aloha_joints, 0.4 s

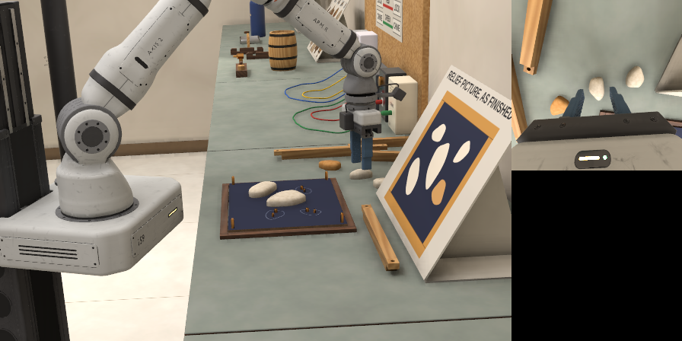R joints -36 38 92 0 50 2, 535 339 38, 0 0 -100, 55 -84 0, 48. Torso joints 411. Camera 816 -1291 533, -29 91 -30, 95 29 -5
[-0.621, 0.667, 1.607, -0.001, 0.870, 0.043, 0.43, 0.411]

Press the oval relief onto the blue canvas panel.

[-0.622, 0.687, 1.616, -0.001, 0.841, 0.044, 0.43, 0.411]
